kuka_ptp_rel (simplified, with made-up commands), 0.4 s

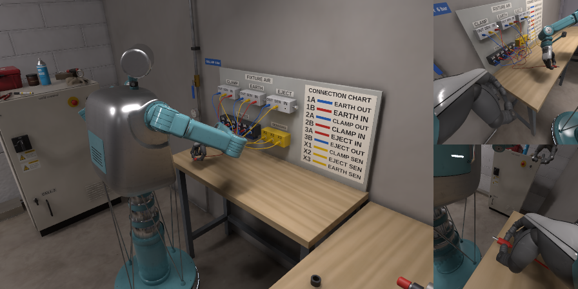R joints 64 29 -82 96 101 -64 -30, 330 -19 58, -43 -2 -90, -6 100 0, 1, tips 18 34 106, 19 57 108, 6 45 62. L joints -29 58 53 127 104 -81 -1, 307 355 230, -17 -39 -91, -91 41 0, 8, tips 17 -31 106, 18 -63 108, 7 -44 74. Torso joints 316. Base. Camera -462 -1221 790, 56 72 -41, 77 -63 -6

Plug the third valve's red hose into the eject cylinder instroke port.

R: PTP_REL {A1 -2.54, A2 12.87, A3 -0.29, A4 17.03, A5 -5.89, A6 10.78, A7 19.73}
R: GRIP(0.0)
R: SET_thumb({thumb_x 0.2, thumb_y 3.2, thumb_z -2.3})
R: SET_index({index_x 0.4, index_y -2.4, index_z -2.4})
L: PTP_REL {A1 -0.03, A2 -0.02, A3 -0.14, A4 -0.05, A5 -0.08, A6 0.08, A7 -0.09}
L: GRIP(7.9)
